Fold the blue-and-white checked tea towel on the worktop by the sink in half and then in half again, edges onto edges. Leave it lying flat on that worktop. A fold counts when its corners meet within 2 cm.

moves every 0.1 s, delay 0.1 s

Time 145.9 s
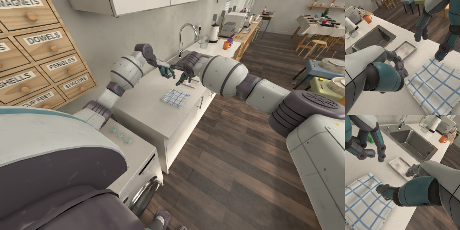C548 R521620423493600502527500596067t592572631i535661635m506657650e587561304 L483619445505600495425500434000t544404617i540364650m507450580e403606344 E533549

Rt486523483i501506494m501506494
Rt495502500i501500500m500488510
Rt497489513i502486512m500434528
Rt487481520i503477519m501380498
Rt475475520i503473519m501384447
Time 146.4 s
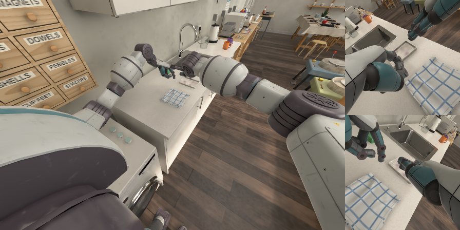C548 R521620423493600502527500596024t575623597i538670627m506665645e587561304 L483619445505600495425500434000t544404617i540364650m507450580e403606344 E533549

Rt474481512i502481512m500432430
Rt481491505i501488506
Rt492496500i499491504
Rt498496502m500500492
R499501499t500497501m500501494 L500501499
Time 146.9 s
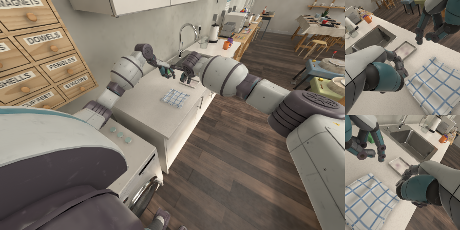C548 R521620423494600502526500596000t545599617i541640648m508549586e587561304 L483619445505600495425500434000t544404617i540364650m507450580e403606344 E533549

R498504492501499500500t500498501i500498501 L499503493
R497508483 L498507484500501499500
R497513474502498500500 L498512475500503498500
R496517468502498501500 L498516470500503498500
R496521465502498501500 L498519467500503498500
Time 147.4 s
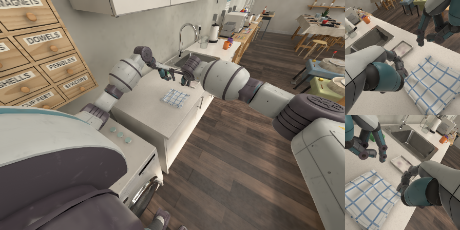C548 R520623417494600504525498597000t545596617i540636650m508550580e592563301 L482622440506600495424501435000t544404617i540364650m507450580e399608340 E533549

R496524465502498500500e520519484 L498522467501503498500
R495525466502498500500e518521483 L497524468500503497500
R495526466501498501500 L497526469500503497500e486517472
R495527467501498501500 L498526470500503498500e488517472
R496529468501499500500 L498527470500503498500
